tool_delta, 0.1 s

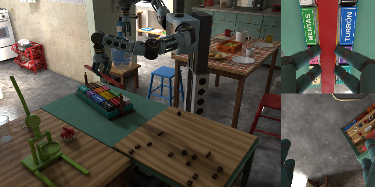R -118 474 1995, 0 100 0, 18 0 -98, 112, tips 19 -66 131, 19 66 131, -19 66 131, -19 -66 131. L -242 582 1423, 1 100 0, -80 1 -60, 17, tips 19 16 130, 19 -17 131, -19 -17 131, -19 16 130. Base. Camera 779, -1 45 89, 100 2 0

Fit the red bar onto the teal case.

R500500500500500500500 L488502519499500496485t500480491i500531483m500531483r500470484
